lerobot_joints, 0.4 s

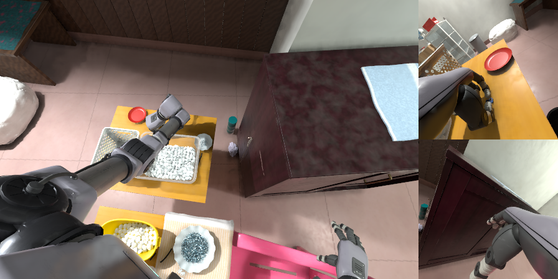R joints -30 25 132 13 -49 15, 373 -315 221, 23 7 -97, 97 9 24, 96, tips 15 -12 123, 26 105 124, 5 106 125, -16 106 122, -40 102 103. L joints 22 14 37 -15 -85 134, 375 511 -2, 0 0 -100, 74 -67 0, 0, tips 15 -36 109, 22 -59 110, 5 -44 70, -11 -41 62, -27 -38 56. Torso joints 338. Base. Head 38 69. Camera 204 35 905, 29 22 -93, 62 -79 0
{"right_j1.pos": -29.7, "right_j2.pos": 25.5, "right_j3.pos": 131.6, "right_j4.pos": 13.0, "right_j5.pos": -48.7, "right_j6.pos": 15.1, "right_grip.pos": 100, "right_thumb_x.pos": 15.0, "right_thumb_y.pos": -12.0, "right_thumb_z.pos": 123.1, "right_index_x.pos": 25.9, "right_index_y.pos": 105.4, "right_index_z.pos": 124.4, "right_middle_x.pos": 5.0, "right_middle_y.pos": 106.2, "right_middle_z.pos": 125.3, "right_ring_x.pos": -16.1, "right_ring_y.pos": 106.2, "right_ring_z.pos": 121.7, "right_little_x.pos": -39.7, "right_little_y.pos": 102.0, "right_little_z.pos": 103.2, "left_j1.pos": 22.2, "left_j2.pos": 14.2, "left_j3.pos": 36.9, "left_j4.pos": -14.7, "left_j5.pos": -84.7, "left_j6.pos": 133.8, "left_grip.pos": 0, "left_thumb_x.pos": 15.3, "left_thumb_y.pos": -36.1, "left_thumb_z.pos": 108.8, "left_index_x.pos": 21.9, "left_index_y.pos": -58.5, "left_index_z.pos": 110.2, "left_middle_x.pos": 5.0, "left_middle_y.pos": -43.6, "left_middle_z.pos": 69.9, "left_ring_x.pos": -11.5, "left_ring_y.pos": -41.1, "left_ring_z.pos": 62.0, "left_little_x.pos": -27.1, "left_little_y.pos": -37.8, "left_little_z.pos": 56.4, "t1.pos": 338.3, "forward.pos": 0.0, "left.pos": 0.0, "turn_left.pos": 0.0, "pan.pos": 38.2, "tilt.pos": 68.7}

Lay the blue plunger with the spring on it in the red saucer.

{"right_j1.pos": -29.7, "right_j2.pos": 25.5, "right_j3.pos": 131.6, "right_j4.pos": 13.0, "right_j5.pos": -48.7, "right_j6.pos": 15.1, "right_grip.pos": 100, "right_thumb_x.pos": 15.0, "right_thumb_y.pos": -11.9, "right_thumb_z.pos": 123.1, "right_index_x.pos": 25.9, "right_index_y.pos": 105.4, "right_index_z.pos": 124.4, "right_middle_x.pos": 5.0, "right_middle_y.pos": 106.2, "right_middle_z.pos": 125.3, "right_ring_x.pos": -16.1, "right_ring_y.pos": 106.2, "right_ring_z.pos": 121.8, "right_little_x.pos": -39.7, "right_little_y.pos": 102.0, "right_little_z.pos": 103.2, "left_j1.pos": 21.0, "left_j2.pos": 14.5, "left_j3.pos": 40.4, "left_j4.pos": -14.3, "left_j5.pos": -87.0, "left_j6.pos": 133.2, "left_grip.pos": 0, "left_thumb_x.pos": 15.4, "left_thumb_y.pos": -37.8, "left_thumb_z.pos": 107.9, "left_index_x.pos": 22.0, "left_index_y.pos": -56.6, "left_index_z.pos": 109.1, "left_middle_x.pos": 5.0, "left_middle_y.pos": -43.6, "left_middle_z.pos": 70.5, "left_ring_x.pos": -11.3, "left_ring_y.pos": -40.6, "left_ring_z.pos": 62.3, "left_little_x.pos": -27.1, "left_little_y.pos": -37.8, "left_little_z.pos": 56.3, "t1.pos": 338.3, "forward.pos": 0.0, "left.pos": 0.0, "turn_left.pos": 0.0, "pan.pos": 38.1, "tilt.pos": 68.7}
